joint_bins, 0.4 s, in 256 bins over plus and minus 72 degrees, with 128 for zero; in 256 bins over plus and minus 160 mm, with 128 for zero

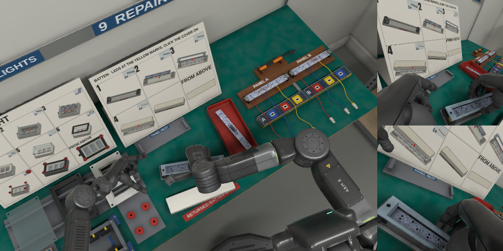R joints 101 -14 -94 85 -126 92 -81, 453 196 36, 1 1 -100, 100 1 1, 34, tips 15 22 124, 21 71 125, 4 71 125, -13 71 121, -27 67 109. L joints 107 95 -102 102 144 -50 -6, 433 358 102, -12 -78 -62, -99 15 0, 71, tips 16 12 123, 15 -105 124, 6 -44 74, -10 -40 66, -21 -39 60. Torso joints 178. Base. Camera 87 279 1191, 40 -8 -91, -18 -98 0

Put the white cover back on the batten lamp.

127 128 127 128 127 127 129 50 128 126 128 128 129 128 129 129 128 128 128 128 128 128 128 128 128 128 128 128 128 128 188 128 128 128 128 128 128 128 128 128 128 128 128 128 128 128 128 128 128 128
